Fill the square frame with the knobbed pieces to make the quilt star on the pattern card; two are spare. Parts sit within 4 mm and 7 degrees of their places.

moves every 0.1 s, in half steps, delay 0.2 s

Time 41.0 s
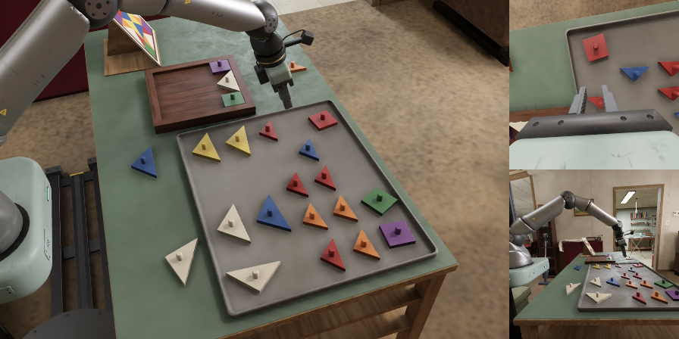C545 R516685482523597506523500403028e434589433

R557504423502506499500
R558504422501506497500
R557504420499506498500
R557502420500506500500
R557500420500506500500
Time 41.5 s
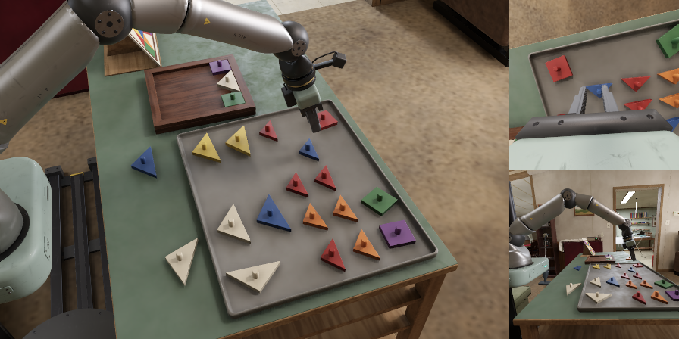C545 R531686460525597505518500402028e441592423

R557498420501504497500
R556500422501504497500
R551502425499506498500
R546506433
R542508440500504500500
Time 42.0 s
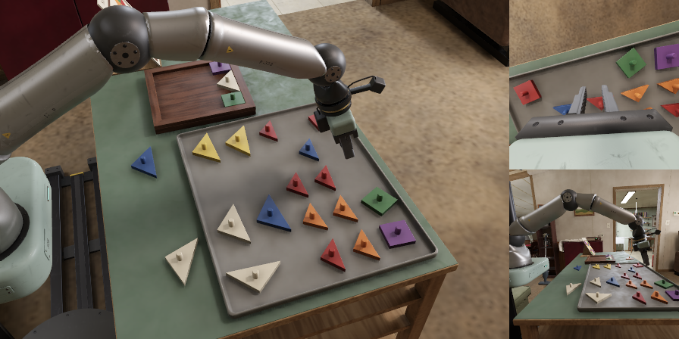C545 R547686438526597504513500401028e449599412

R538512445
R532520454
R526526463
R519532475
R513534484
